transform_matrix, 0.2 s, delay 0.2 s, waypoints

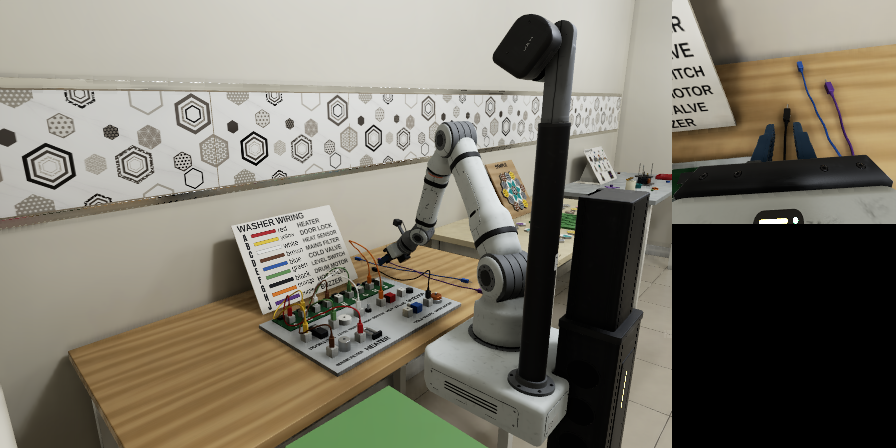R 626 -198 875, 77 -1 -64, -2 -100 -1, 26. Base. Camera -384 958 1415, 72 -65 -25, -68 -73 -3
matrix: 0.641 -0.022 0.767 0.626 -0.023 -1.000 -0.009 -0.198 0.767 -0.012 -0.641 0.875; gripper: 0.026
base: 0.000 0.000 0.000

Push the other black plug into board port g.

matrix: 0.640 -0.033 0.768 0.669 -0.029 -0.999 -0.018 -0.204 0.768 -0.011 -0.640 0.845
base: 0.000 0.000 -0.001
